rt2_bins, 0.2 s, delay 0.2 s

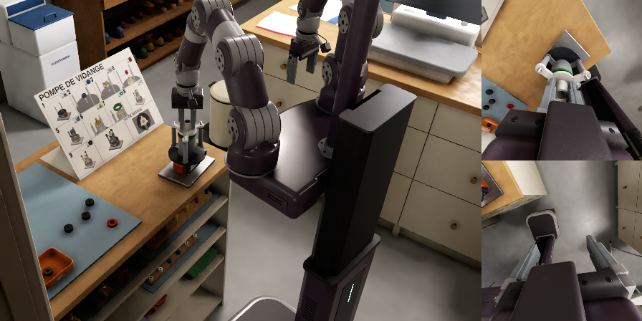R 278 -307 310, 0 0 -100, 0 -100 0, 94. L 457 27 179, 0 0 -100, -70 -72 0, 25. Base. Camera -576 998 1159, 50 -61 -62, -74 -67 6

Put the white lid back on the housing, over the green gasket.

0 128 128 128 128 128 128 0 128 128 128 128 128 128 142 128 128 128
